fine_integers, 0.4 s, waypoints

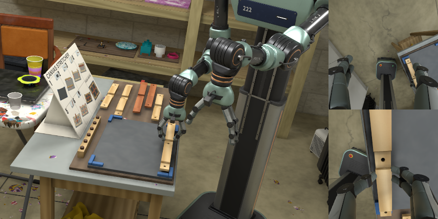R 355 -196 61, 3 -2 -100, 48 -87 4, 27, tips 0 -21 144, 12 23 146, -12 23 146. L 639 93 339, 0 0 -100, 0 -100 0, 126, tips 0 75 145, 12 -74 147, -12 -74 147. Base. Camera 1587 484 891, -77 -45 -45, -56 82 13
35526,-19558,6148,30115,7774,415,2741,0,-2133,14423,1151,2322,14612,-1151,2314,14607,63933,9298,33907,-31404,-9,39,12610,0,7515,14544,1152,-7409,14653,-1151,-7409,14653,0,0,0

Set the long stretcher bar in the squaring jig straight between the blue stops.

35473,-19508,5025,30104,7772,452,1248,0,767,13023,1151,-227,13612,-1151,-179,13615,63894,9333,33933,-31398,-10,25,12610,0,7516,14543,1151,-7410,14652,-1152,-7410,14652,-7,1,0
